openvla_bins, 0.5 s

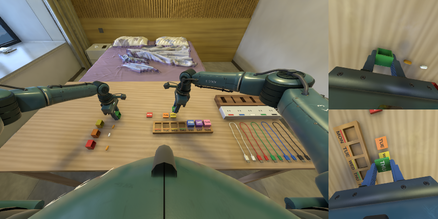R 66 -7 639, -20 66 73, 0 -74 67, 35. L -292 38 679, 7 67 74, 0 74 -67, 35. Base. Head 0 48. Camera 549, 0 -67 -74

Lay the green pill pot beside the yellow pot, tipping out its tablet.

153 155 163 128 152 105 1 76 127 127 128 87 165 60 128 128 128 128 128
